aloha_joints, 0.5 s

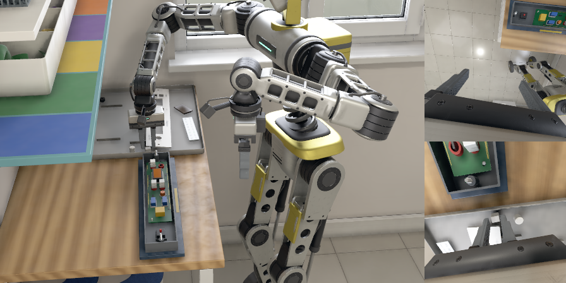R joints 81 50 -111 104 77 -64 -21, 405 -233 37, 0 0 -100, 98 -21 0, 24. L joints 111 80 -91 111 -79 107 -172, 358 380 319, 0 0 -100, -42 -91 0, 110. Torso joints 479. Base. Camera 894 1469 1075, -33 -80 -51, -92 39 -1
[1.935, 1.393, -1.580, 1.935, -1.378, 1.874, -3.007, 1.00, 1.415, 0.881, -1.941, 1.811, 1.342, -1.124, -0.360, 0.22, 0.479, 0.000, 0.000, 0.000]

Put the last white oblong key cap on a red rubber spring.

[1.935, 1.393, -1.580, 1.935, -1.378, 1.874, -3.007, 1.00, 1.393, 0.865, -1.944, 1.785, 1.331, -1.107, -0.374, 0.22, 0.479, 0.000, 0.000, 0.000]
